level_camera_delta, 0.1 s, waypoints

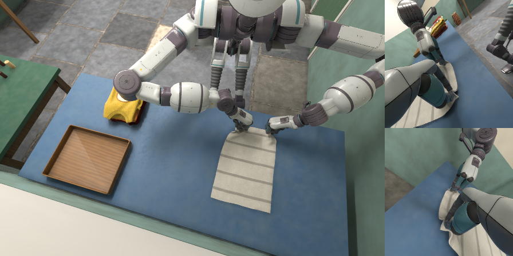R 251 1017 439, 0 99 -15, 95 -4 -31, 0, tips 22 49 152, 24 70 154, 9 56 78. L 419 1017 409, -5 99 -14, 99 3 -11, 0, tips 23 -48 152, 27 -69 153, 9 -56 79. Base. Camera 1053, -2 92 40, 100 2 0

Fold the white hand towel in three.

R494464481515500495500t502519493i503481493m500500501 L494466481515500496500t501481493i502518492m500500500 B500500500
